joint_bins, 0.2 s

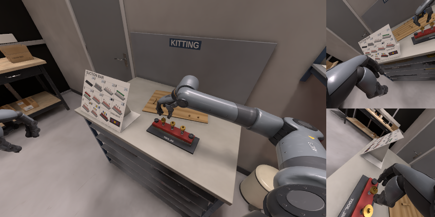R joints 42 67 -38 118 68 -64 20, 584 -171 995, 0 0 -100, 82 58 0, 35, tips 16 21 124, 26 72 125, 6 73 124, -13 40 67. L joints 75 126 -60 142 105 -51 25, 450 301 1128, 0 0 -100, -96 29 0, 32, tips 17 -22 124, 26 -71 124, 6 -71 124, -13 -40 67. Torso joints 645. Base. Head -17 38. Camera 133 -25 1412, 75 -23 -62, -29 -96 0

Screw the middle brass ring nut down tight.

127 133 135 125 156 130 90 92 128 128 128 128 128 128 128 128 128 128 128 128 128 128 128 128 128 128 128 85 128 128 128 128 128 128 128 128 128 128 128 128 128 128 128 128 128 128
